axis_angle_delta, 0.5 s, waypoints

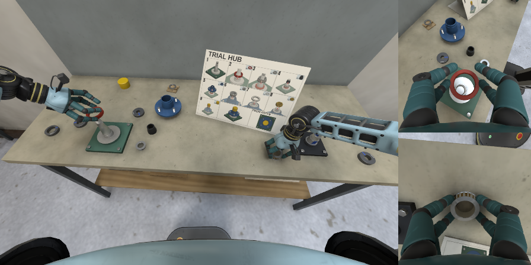R 440 -336 17, 0 0 -100, 0 100 0, 37, tips 19 -26 131, 19 27 131, -19 27 131, -19 -26 131. L 539 373 193, 27 -63 -73, -92 -39 0, 28, tips 19 25 129, 19 -20 128, -19 -35 131, -19 35 131. Base. Camera 126 -1 622, 57 -1 -82, -2 -100 0

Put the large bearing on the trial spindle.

right position: 0.4 4.5 5.5; rotation: 0.00 0.02 1.00 2.3; gripper: 2.2; thumb: 0.0 1.0 -0.2; index: 0.0 -1.7 -0.4; middle: 0.0 -1.6 -0.4; ring: 0.0 1.5 -0.4
left position: 0.6 1.7 0.1; rotation: 0.02 0.01 1.00 33.0; gripper: 2.8; thumb: 0.0 0.0 0.0; index: 0.0 0.0 0.0; middle: 0.0 1.6 -0.3; ring: 0.0 -1.6 -0.3
